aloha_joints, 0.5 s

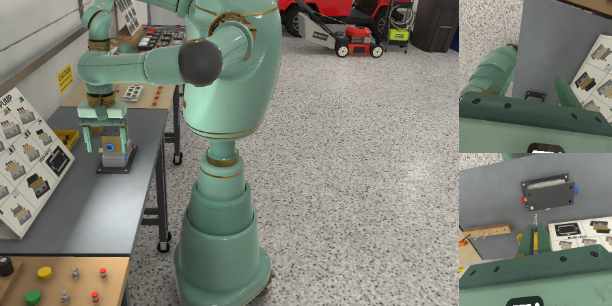R joints 109 16 -109 102 -103 87 -116, 409 -35 1113, 0 -1 -100, 14 99 -1, 9. L joints 106 66 -113 115 -118 92 -81, 398 328 1070, 0 0 -100, 98 -21 0, 77. Torso joints 441. Base. Camera 331 1276 1567, -24 -84 -49, -97 25 4
[1.843, 1.158, -1.980, 2.012, -2.060, 1.604, -1.419, 0.70, 1.911, 0.287, -1.908, 1.782, -1.793, 1.523, -2.027, 0.08, 0.441, 0.000, 0.000, 0.000]

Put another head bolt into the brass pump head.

[1.842, 1.158, -1.980, 2.011, -2.059, 1.603, -1.419, 0.70, 1.903, 0.141, -1.888, 1.696, -1.758, 1.512, -2.323, 0.00, 0.441, 0.000, 0.000, 0.000]
